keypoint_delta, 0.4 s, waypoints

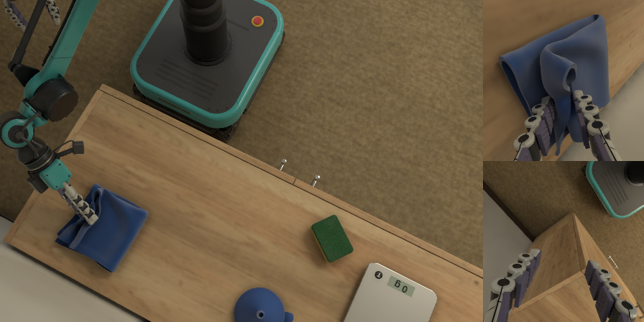R -464 1050 621, 4 99 -14, 97 0 24, 60. L -362 1181 196, 40 73 -55, 67 -64 -37, 26. Camera 1219, 0 96 26, 100 0 0

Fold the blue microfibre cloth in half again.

R500500500 L492495503504498499497504502
